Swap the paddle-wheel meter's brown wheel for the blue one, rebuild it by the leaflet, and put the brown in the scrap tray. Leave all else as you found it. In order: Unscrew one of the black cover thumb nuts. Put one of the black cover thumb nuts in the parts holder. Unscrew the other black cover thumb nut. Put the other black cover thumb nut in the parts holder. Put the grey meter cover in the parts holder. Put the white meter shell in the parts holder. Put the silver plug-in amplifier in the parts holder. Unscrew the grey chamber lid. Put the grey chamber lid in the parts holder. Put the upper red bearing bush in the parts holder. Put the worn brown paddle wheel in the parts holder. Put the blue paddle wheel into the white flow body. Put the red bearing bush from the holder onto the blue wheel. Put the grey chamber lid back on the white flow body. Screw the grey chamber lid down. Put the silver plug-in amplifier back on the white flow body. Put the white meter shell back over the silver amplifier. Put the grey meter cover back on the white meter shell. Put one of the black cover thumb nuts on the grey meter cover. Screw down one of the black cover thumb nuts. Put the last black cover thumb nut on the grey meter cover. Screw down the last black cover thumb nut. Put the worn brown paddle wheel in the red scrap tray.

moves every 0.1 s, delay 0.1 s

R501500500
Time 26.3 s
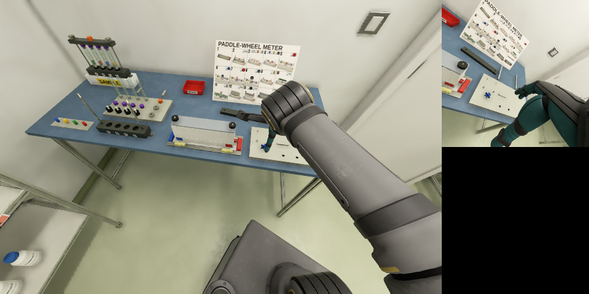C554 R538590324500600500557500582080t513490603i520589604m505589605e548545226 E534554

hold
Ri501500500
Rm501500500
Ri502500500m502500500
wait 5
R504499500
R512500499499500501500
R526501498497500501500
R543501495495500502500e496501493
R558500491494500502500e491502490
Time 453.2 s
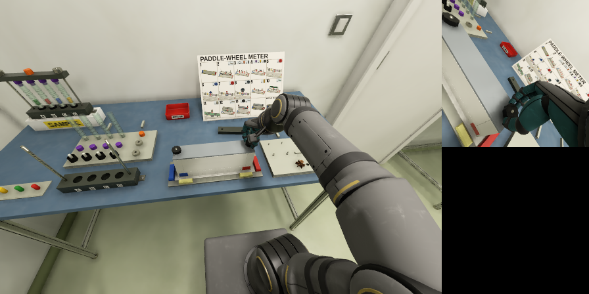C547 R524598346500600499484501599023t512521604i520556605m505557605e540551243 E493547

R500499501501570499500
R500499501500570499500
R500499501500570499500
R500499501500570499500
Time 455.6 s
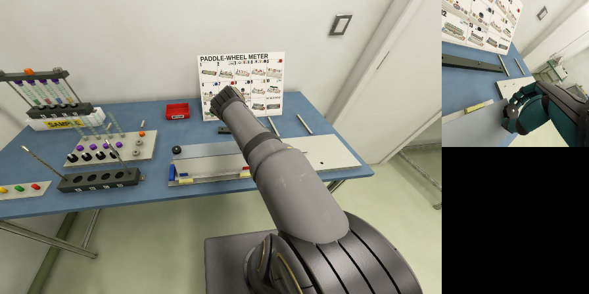C547 R524598346500600499570501571030t513517604i521560605m504561606e526549250 E493547

R502499501501430501500m501503500
R501499501500431500500
R501500501500431500500
R501500501500431500500
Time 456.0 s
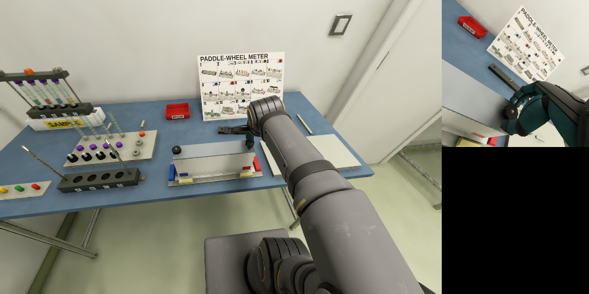C547 R524598346500600499486501599035t513516604i521563605m505564606e537551243 E493547

R501501501500430501500
R501501501500430501500
R501501501500430500500
R501500502500430500500
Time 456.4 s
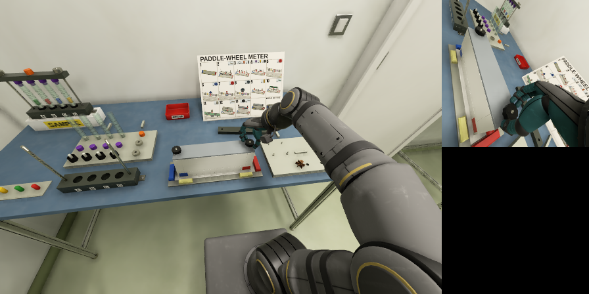C547 R524598346500600500424500565035t513516604i520563605m505564606e546549254 E493547

R500500501500430500500
R499499501500430500500
R499500501500436500500t500504501i499494500m500494500
R499500501499447500500
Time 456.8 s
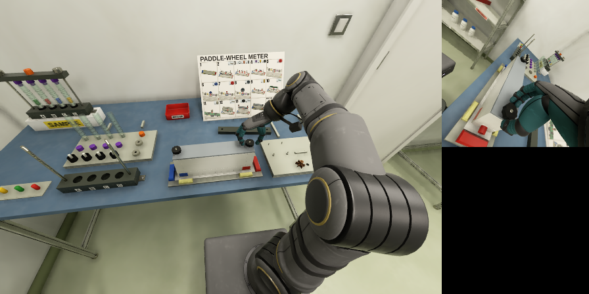C547 R524597346501600501400501491034t513516604i520563606m505563606e535548275 E493547

R500501500m500494500
R500501499499497500500t500505500i500494500m500494500
R501501499499526500500t500501500i500499500m500494500
R501500500500548500500m500494500
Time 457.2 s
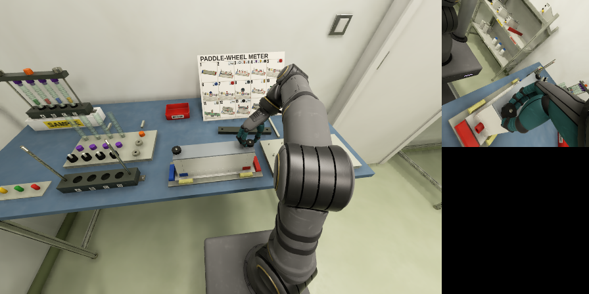C547 R524598346501600500402501481025t512519605i520557606m505555606e532549280 E493547

R502500500499562500500t501505499i500497499m500498499
R501500500500568501500t502513497i499493498m500495497
R501500499500570501500t503520494i499490497m500492495
R500499500501570500500t504521494i499489497m500490496
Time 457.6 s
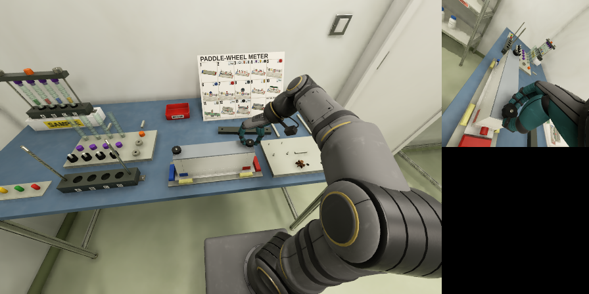C547 R524598346500600499417501556022t511521604i520556605m506556605e545548259 E493547

R500498500501570500500
R499498500501570500500
R499499500501570500500
R499499500501570500500
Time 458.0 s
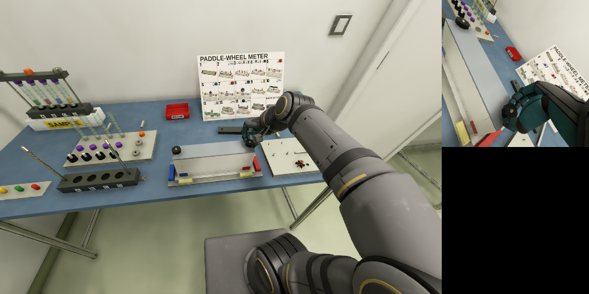C547 R524598346500600499474501597022t511521604i521556605m506556605e542550244 E493547

R499499500501570500500
R499499501501570499500
R498499501500570499500t506520494
R498499502500570499500
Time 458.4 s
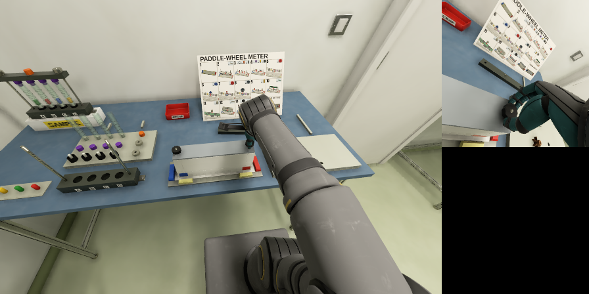C547 R524598346500600499553501585022t511521604i521556605m506556606e529550246 E493547

R498499502501570500500t507519494m499489495
R498499502501570499500
R499499501501564499500t503510498i499495499m499494498
R499499502500553499500t499500500i500499500m501500500
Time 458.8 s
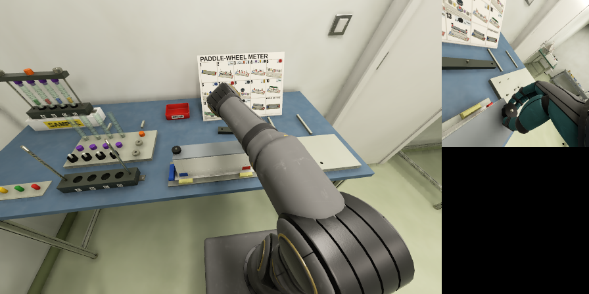C547 R524598346500600500598500521022t512521604i521557606m506556605e529547266 E493547

Rt499499500i500501500m500501500
R500499502500503500500t500498500i500501500m500501500
R500499501500475500500t501498500i500502500m500501500
R500500500500452500500t501497500i500502500m500502500
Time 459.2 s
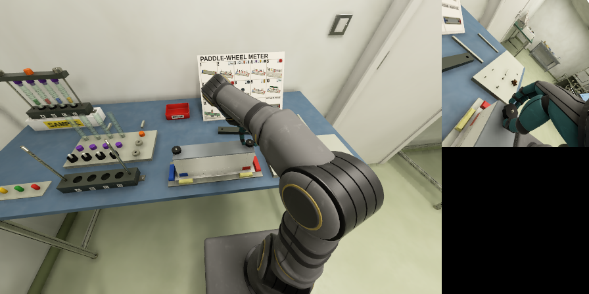C547 R524598346500600500600500505027t511519604i521559606m506559606e531548271 E493547

R500500500500439500500t501495500i500506499m500507499
R500499500500433500500t501496500
R501498500500431500500t501498500i499504500
R501498501501430501500t501499500i499501500m500501500
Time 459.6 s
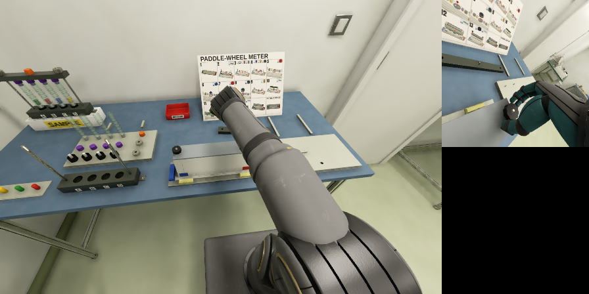C547 R524598346500600499570501571037t512515604i521564605m506565605e526549250 E493547

R501499501501430501500t501500500m500499500
R501499501501431501500
R501500501500431500500
R501500501500431500500
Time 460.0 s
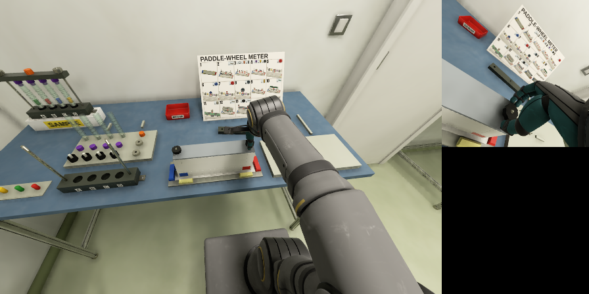C547 R524598346500600500496500600036t512515604i520564605m506564605e537551243 E493547

R501501502500430500500
R501501502500430501500
R501501502500430501500
R500500501500430501500
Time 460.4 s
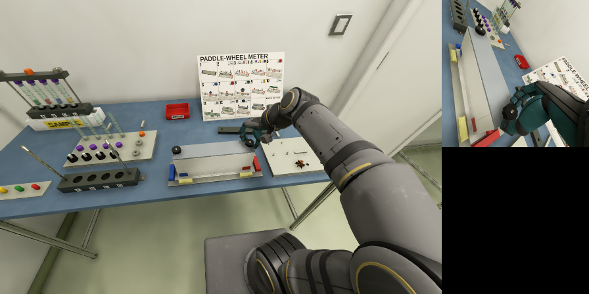C547 R524598346500600499424501565036t512515604i520564605m506564605e546549254 E493547

R500500501500430500500
R499499501500430500500
R499500501500436500500
R499500500499447500500
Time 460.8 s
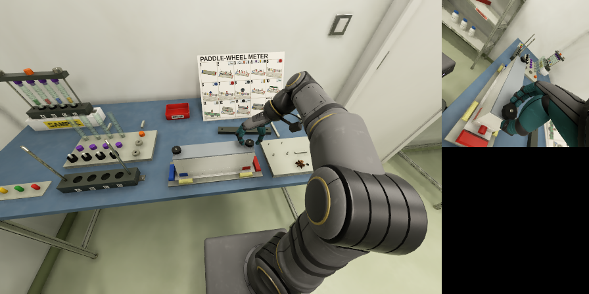C547 R524598346500600501402501482036t512515604i520564605m506564605e535548275 E493547

R501501500499464500500
R501500500499481500500
hold
R500500500
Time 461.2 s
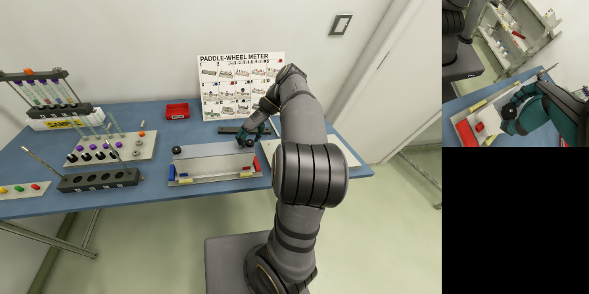C547 R524598346500600501409500460036t512515604i520564605m506564605e530550284 E493547

R500500500499500500500
hold
hold
hold
R501500500500511500500t500505500i500496500m500495500
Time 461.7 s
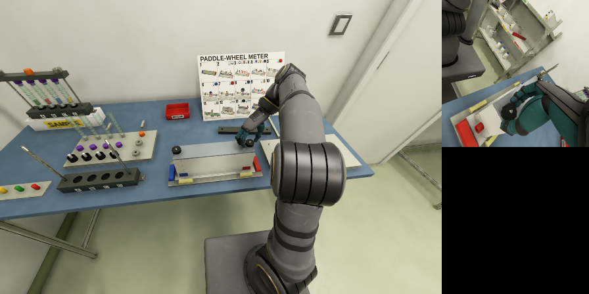C547 R524598346500600500409500460036t512515604i520564605m506564605e530550284 E493547

R501500500500524500500
R501500500500543500500t500505500i500496500m500495500
R501500500500556500500t500504500i500496500m500495500
R500500500500565500500t500499500i500496500m500495500
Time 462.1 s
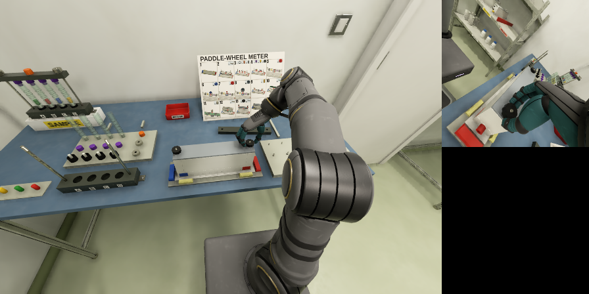C547 R524598346501600499400501509026t512519605i520559605m506558605e536548273 E493547

R500499500500569500500i500496500m500495500
R500499500501570500500t501502500i500501500m500499500
R501498501501570500500t501510498i500498499m499497498
R501498501502569500500t502517496i499494498m499493497
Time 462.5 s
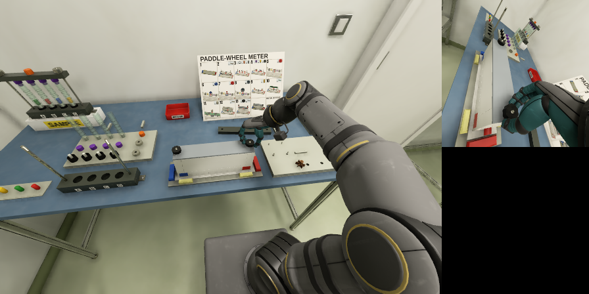C547 R524598346500600498438501579024t512521604i520557605m505558606e547549252 E493547

R500498501501569500500t502520495i499491498m499490496
R500498501501569499500t502518495
R500499501501570499500i499491498m500490496
R500499501501570499500
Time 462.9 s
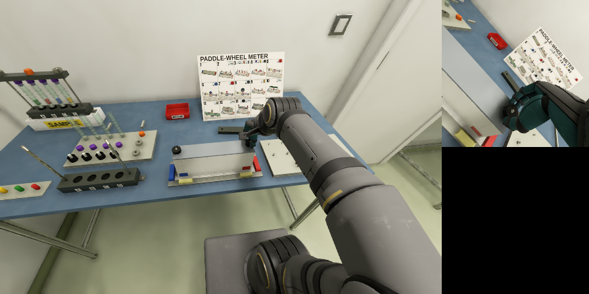C547 R524598346500600499515501599022t511522604i521557605m505557605e537551243 E493547

R500499501501570500500
R500499501500570500500t503518495
R500499501500570500500
R500499501500570499500
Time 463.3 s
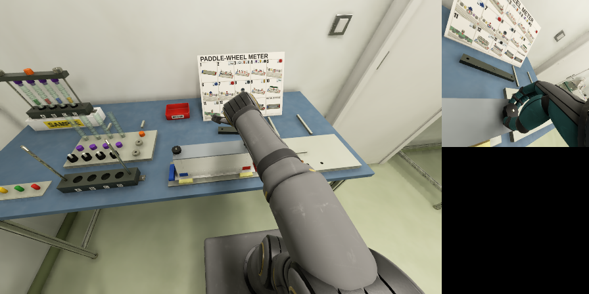C547 R524598346499600500576501565022t511522604i521557605m506557605e527549252 E493547

R500499501500568499500
R501499501500558499500
R501499501500545500500
R501499501500527500500
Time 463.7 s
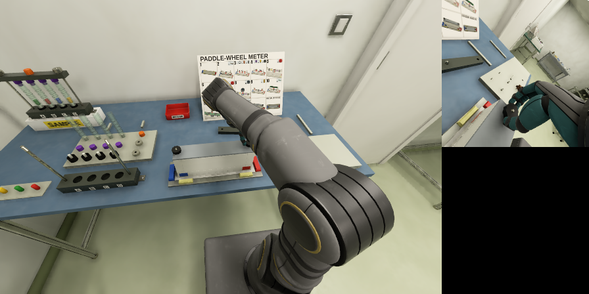C547 R524598346500600501600500500022t511522604i521556605m505557605e532548273 E493547

R501499500499514500500
hold
hold
Rt504515496i498492498m500491497
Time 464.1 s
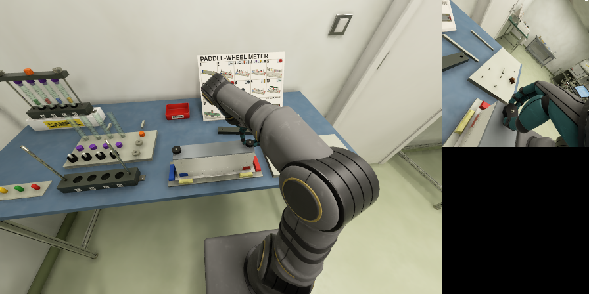C547 R524598346500600500599500488022t511522604i521556605m505557605e533548277 E493547

Rt504512497i498494499m500493498
Ri498494498
hold
R501498501
